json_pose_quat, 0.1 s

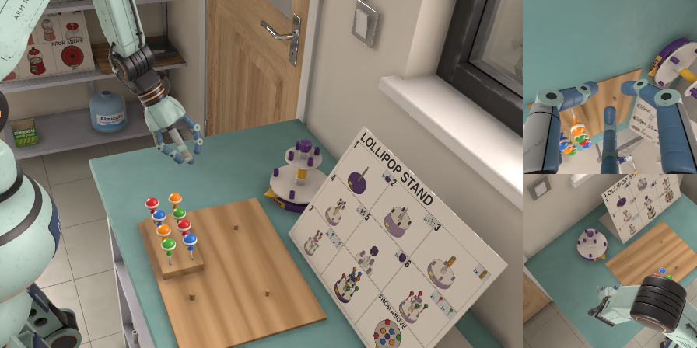R 418 79 110, 38 -35 -86, 71 -48 51, 35, tips 0 -25 147, 22 12 146, -22 13 147. Base. Camera 114 -968 911, 34 71 -61, 92 -38 6
{"arm": {"position": [0.418, 0.079, 0.110], "rotation": [0.251, 0.854, 0.445, 0.093], "gripper": 0.035, "thumb": [0.000, -0.025, 0.147], "index": [0.022, 0.012, 0.146], "middle": [-0.022, 0.013, 0.147]}, "base": [0.000, 0.000, 0.000]}

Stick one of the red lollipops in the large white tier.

{"arm": {"position": [0.369, 0.045, 0.115], "rotation": [0.290, 0.835, 0.467, 0.011], "index": [0.022, 0.012, 0.147]}}
